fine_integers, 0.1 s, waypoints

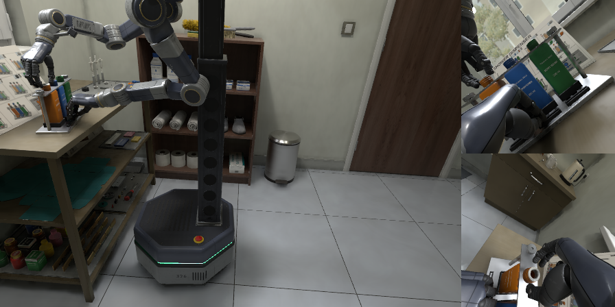R 490 116 937, 1 -2 -100, 27 96 -2, 38, tips 15 20 124, 24 73 125, 7 74 125, -10 40 64, -22 39 58. L 438 51 790, 58 -2 -82, -82 2 -58, 0, tips 12 -48 121, 21 -49 125, 4 -53 127, -12 -47 121, -28 -49 110. Base. Camera -144 1173 1199, -5 -89 -45, -100 3 5
48976,11610,93718,4187,31026,-267,3845,1510,1994,12409,2404,7299,12537,654,7378,12536,-962,4034,6437,-2175,3937,5822,43845,5106,78980,-18519,19003,-6085,0,1170,-4843,12146,2119,-4852,12508,363,-5295,12706,-1233,-4672,12073,-2804,-4925,10954,0,0,0

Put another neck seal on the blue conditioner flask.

48945,10611,97718,4186,31026,-268,3824,1528,2031,12411,2405,7402,12538,649,7366,12529,-963,4038,6566,-2076,3935,5891,43839,5131,78589,-18551,19032,-6007,0,1554,-4708,12235,2049,-4266,12280,400,-4693,12419,-1233,-4668,12172,-2795,-4921,10954,76,34,-2
